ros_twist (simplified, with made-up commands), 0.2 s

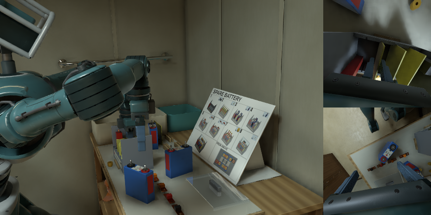R 366 -209 1003, -1 0 -100, 22 98 0, 110. L 412 143 860, -1 -1 -100, -1 -100 1, 18. Base. Camera 158 -999 1289, 32 92 -23, 94 -34 -5

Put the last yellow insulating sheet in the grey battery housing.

right_twist: {linear: {x: 0.000, y: 0.000, z: 0.000}, angular: {x: 0.00, y: 0.00, z: 0.00}}
right_gripper: {position: 0.110}
left_twist: {linear: {x: 0.002, y: 0.001, z: 0.072}, angular: {x: 0.00, y: 0.00, z: 0.00}}
left_gripper: {position: 0.018}
cmd_vel: {linear: {x: 0.000, y: 0.000}, angular: {z: 0.00}}
